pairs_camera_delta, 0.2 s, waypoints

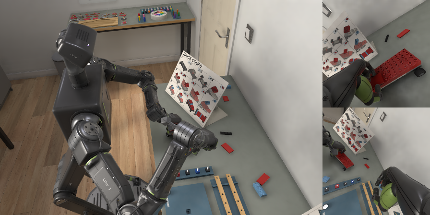R 143 159 906, 5 73 68, 67 -53 52, 0, tips 17 37 106, 18 57 108, 6 43 74, -10 40 66, -22 39 60. L 80 131 1332, 8 72 69, -83 43 -36, 16, tips 17 -25 107, 17 -67 108, 6 -45 63, -10 -43 56, -22 -42 51. Base. Camera 1061, -5 -74 -68

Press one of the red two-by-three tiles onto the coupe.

R: position x=+0 y=+0 z=+0 grip=+1 thumb thumb_x=+0 thumb_y=-1 thumb_z=+1 index index_x=+0 index_y=+0 index_z=+0 middle middle_x=+0 middle_y=+0 middle_z=+0 ring ring_x=+0 ring_y=+0 ring_z=+0 little little_x=+1 little_y=+0 little_z=+0 | L: position x=+0 y=+0 z=+0 grip=+1 thumb thumb_x=+0 thumb_y=+1 thumb_z=+0 index index_x=+0 index_y=-1 index_z=+0 middle middle_x=+0 middle_y=+0 middle_z=+0 ring ring_x=+0 ring_y=+1 ring_z=+0 little little_x=+1 little_y=+1 little_z=+1 | base forward=+0 left=+0 turn_left=+0.0
